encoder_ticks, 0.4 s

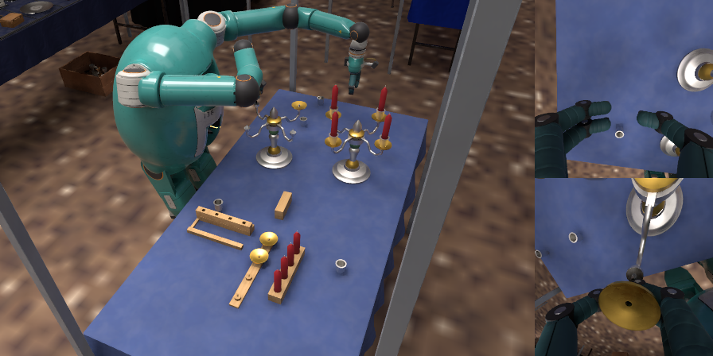R joints 100 5 -75 107 -101 77 54, 210 202 958, 4 25 -97, -36 -90 -25, 0, tips 0 -9 128, 12 -6 127, -12 -2 129. L joints 76 65 -60 70 -91 92 -63, 544 389 966, 0 0 -100, 12 -99 1, 30, tips 0 24 129, 12 -23 130, -12 -23 130. Torso joints 486. Base. Camera 858 -1177 1883, -30 69 -66, 92 39 -2
3190,2109,1192,3264,897,2919,2659,0,0,-9,128,12,-6,127,-12,-2,129,2912,2793,1361,2841,1008,3093,1335,30,0,24,129,12,-23,130,-12,-23,130,486,0,0,2048

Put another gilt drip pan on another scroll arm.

3194,2100,1199,3255,901,2920,2659,0,0,-4,125,12,-6,127,-12,-6,127,2912,2793,1362,2842,1008,3093,1335,30,0,24,129,12,-23,130,-12,-23,130,486,0,0,2048
